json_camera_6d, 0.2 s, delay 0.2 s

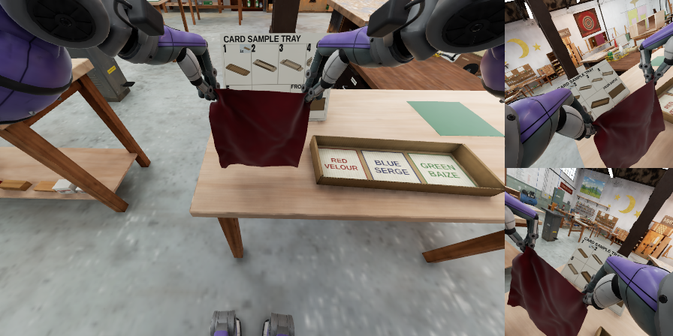R 115 -149 343, -25 47 85, -22 -88 42, 0, tips 15 45 124, 22 52 126, 3 47 126, -13 47 122. L -85 -155 349, 26 48 84, -29 86 -41, 0, tips 16 -46 124, 22 -54 127, 6 -43 123, -12 -47 122. Base. Camera 1276, 0 -62 -78
{"right": {"position": [0.115, -0.149, 0.343], "rotation": [-0.942, 0.078, -0.326, -0.218, -0.881, 0.420], "gripper": 0.000, "thumb": [0.015, 0.045, 0.124], "index": [0.022, 0.052, 0.126], "middle": [0.003, 0.047, 0.126], "ring": [-0.013, 0.047, 0.122]}, "left": {"position": [-0.085, -0.155, 0.349], "rotation": [0.922, 0.135, -0.362, -0.288, 0.865, -0.411], "gripper": 0.000, "thumb": [0.016, -0.046, 0.124], "index": [0.022, -0.054, 0.127], "middle": [0.006, -0.043, 0.123], "ring": [-0.012, -0.047, 0.122]}, "base": [0.000, 0.000, 0.000]}

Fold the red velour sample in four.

{"right": {"position": [0.116, -0.138, 0.383], "rotation": [-0.947, 0.064, -0.315, -0.221, -0.841, 0.495], "gripper": 0.000, "thumb": [0.019, 0.075, 0.107], "index": [0.019, 0.030, 0.116], "middle": [0.005, 0.038, 0.120], "ring": [-0.013, 0.047, 0.122]}, "left": {"position": [-0.085, -0.143, 0.388], "rotation": [0.928, 0.121, -0.351, -0.292, 0.823, -0.487], "gripper": 0.000, "thumb": [0.019, -0.077, 0.108], "index": [0.019, -0.031, 0.116], "middle": [0.005, -0.037, 0.120], "ring": [-0.012, -0.047, 0.122]}, "base": [0.000, 0.000, 0.000]}
